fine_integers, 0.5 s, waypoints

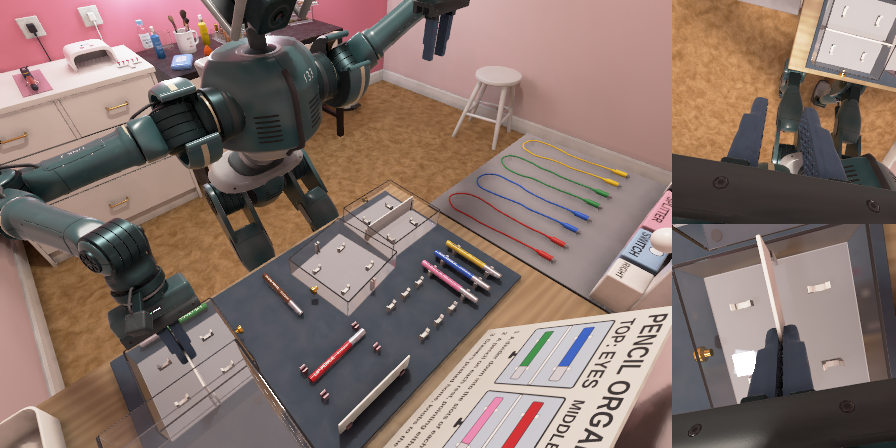R 403 -427 71, 35 0 -94, 1 -100 0, 2. L 323 235 355, 0 0 -100, 0 -100 0, 28. Base. Camera 761 -393 599, -56 45 -70, 65 76 -3
40310,-42688,7061,30903,99,5619,213,32296,23508,35465,31381,13,-17,2849,0,0,0

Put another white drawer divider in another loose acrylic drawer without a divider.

40321,-42687,4547,30940,96,5488,0,32299,23506,35465,31380,14,-19,2849,-24,-4,-1
